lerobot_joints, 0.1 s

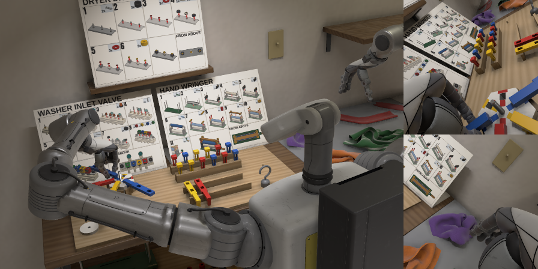R joints 154 118 -122 97 -82 85 -172, 460 -513 250, 0 0 -100, 100 0 0, 104, tips 9 -10 133, 25 112 135, 7 113 135, -11 113 131. L joints 95 78 -83 90 131 -59 -41, 678 320 112, 6 -3 -100, -40 91 -5, 0, tips 17 -40 134, 18 -64 135, 7 -48 68, -11 -47 60. Torso joints 539. Base. Camera -627 596 826, 82 -39 -42, -46 -89 -8
{"right_j1.pos": 154.4, "right_j2.pos": 117.9, "right_j3.pos": -122.4, "right_j4.pos": 97.4, "right_j5.pos": -81.8, "right_j6.pos": 84.6, "right_j7.pos": -172.5, "right_grip.pos": 100, "right_thumb_x.pos": 8.8, "right_thumb_y.pos": -9.9, "right_thumb_z.pos": 133.1, "right_index_x.pos": 24.9, "right_index_y.pos": 112.3, "right_index_z.pos": 134.9, "right_middle_x.pos": 6.5, "right_middle_y.pos": 112.7, "right_middle_z.pos": 135.3, "right_ring_x.pos": -11.4, "right_ring_y.pos": 113.1, "right_ring_z.pos": 131.3, "left_j1.pos": 94.7, "left_j2.pos": 77.9, "left_j3.pos": -82.8, "left_j4.pos": 90.2, "left_j5.pos": 130.6, "left_j6.pos": -58.8, "left_j7.pos": -41.3, "left_grip.pos": 0, "left_thumb_x.pos": 16.8, "left_thumb_y.pos": -40.0, "left_thumb_z.pos": 133.7, "left_index_x.pos": 18.2, "left_index_y.pos": -63.6, "left_index_z.pos": 135.0, "left_middle_x.pos": 7.2, "left_middle_y.pos": -48.4, "left_middle_z.pos": 67.6, "left_ring_x.pos": -10.8, "left_ring_y.pos": -47.1, "left_ring_z.pos": 59.9, "t1.pos": 539.1, "forward.pos": 0.0, "left.pos": 0.0, "turn_left.pos": 0.0}

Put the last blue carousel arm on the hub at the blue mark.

{"right_j1.pos": 154.4, "right_j2.pos": 117.9, "right_j3.pos": -122.4, "right_j4.pos": 97.4, "right_j5.pos": -81.8, "right_j6.pos": 84.5, "right_j7.pos": -172.5, "right_grip.pos": 100, "right_thumb_x.pos": 8.8, "right_thumb_y.pos": -9.9, "right_thumb_z.pos": 133.1, "right_index_x.pos": 24.9, "right_index_y.pos": 112.2, "right_index_z.pos": 134.9, "right_middle_x.pos": 6.5, "right_middle_y.pos": 112.7, "right_middle_z.pos": 135.4, "right_ring_x.pos": -11.4, "right_ring_y.pos": 113.0, "right_ring_z.pos": 131.4, "left_j1.pos": 94.4, "left_j2.pos": 77.9, "left_j3.pos": -82.9, "left_j4.pos": 90.4, "left_j5.pos": 130.5, "left_j6.pos": -58.5, "left_j7.pos": -41.4, "left_grip.pos": 0, "left_thumb_x.pos": 20.9, "left_thumb_y.pos": -68.1, "left_thumb_z.pos": 121.6, "left_index_x.pos": 21.9, "left_index_y.pos": -35.3, "left_index_z.pos": 121.3, "left_middle_x.pos": 7.2, "left_middle_y.pos": -48.4, "left_middle_z.pos": 67.5, "left_ring_x.pos": -10.8, "left_ring_y.pos": -47.2, "left_ring_z.pos": 59.9, "t1.pos": 539.0, "forward.pos": 0.2, "left.pos": -0.1, "turn_left.pos": 0.0}
